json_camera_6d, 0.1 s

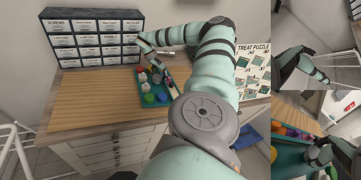R 120 -71 664, -6 71 70, 87 37 -31, 46, tips 12 10 105, 21 68 105, 5 70 105. L -477 37 83, -8 70 71, 78 49 -39, 81, tips 13 10 103, 18 -89 104, 3 -90 105. Base. Head -52 42. Camera 490, 8 -70 -71
{"right": {"position": [0.120, -0.071, 0.664], "rotation": [0.484, -0.593, 0.644, 0.873, 0.374, -0.313], "gripper": 0.046, "thumb": [0.012, 0.010, 0.105], "index": [0.021, 0.068, 0.105], "middle": [0.005, 0.070, 0.105]}, "left": {"position": [-0.477, 0.037, 0.083], "rotation": [0.621, -0.527, 0.580, 0.780, 0.488, -0.392], "gripper": 0.081, "thumb": [0.013, 0.010, 0.103], "index": [0.018, -0.089, 0.104], "middle": [0.003, -0.090, 0.105]}, "base": [0.000, 0.000, 0.000], "head": [-0.899, 0.738]}

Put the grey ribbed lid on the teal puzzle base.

{"right": {"position": [0.119, -0.069, 0.664], "rotation": [0.806, -0.370, 0.462, 0.588, 0.589, -0.555], "gripper": 0.031, "thumb": [0.014, 0.026, 0.103], "index": [0.020, 0.059, 0.104], "middle": [0.005, 0.061, 0.104]}, "left": {"position": [-0.477, 0.037, 0.084], "rotation": [0.622, -0.528, 0.578, 0.780, 0.488, -0.393], "gripper": 0.081, "thumb": [0.013, 0.010, 0.103], "index": [0.018, -0.089, 0.104], "middle": [0.003, -0.090, 0.105]}, "base": [0.000, 0.000, 0.000], "head": [-0.897, 0.737]}
